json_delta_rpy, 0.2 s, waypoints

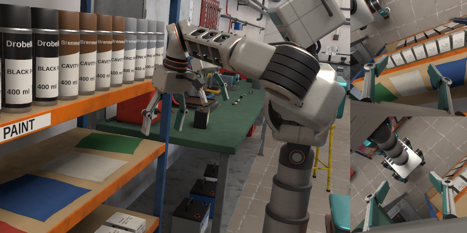R 368 -60 1153, -42 21 -88, 55 83 -7, 106. L 413 430 1137, 15 -9 -98, 54 84 1, 104. Camera 71 1442 1424, 28 -93 -23, -95 -31 9

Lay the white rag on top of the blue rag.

{"right": {"position": {"x": -14.8, "y": 21.4, "z": -4.5}, "rotation": {"roll": -9.5, "pitch": 12.9, "yaw": -23.2}, "grip": 0.60}, "left": {"position": {"x": 15.5, "y": 9.9, "z": -22.8}, "rotation": {"roll": 3.6, "pitch": -9.7, "yaw": -18.8}, "grip": 0.60}}
